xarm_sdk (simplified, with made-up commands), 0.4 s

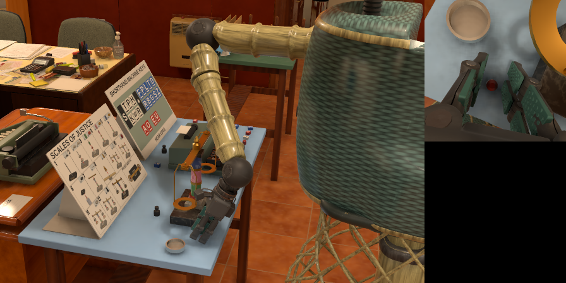R 442 98 29, 42 15 -90, 35 -94 0, 31. Base. Camera -141 1404 997, 35 -83 -42, -92 -40 3
arm.set_servo_cartesian([442.2, 98.5, 29.3, 179.8, -26.4, 20.6])
arm.set_gripper_position(238)
base.move(0.0, 0.0, 0.0)

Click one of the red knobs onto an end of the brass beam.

arm.set_servo_cartesian([442.2, 98.2, 29.4, 179.9, -26.4, 20.6])
arm.set_gripper_position(56)
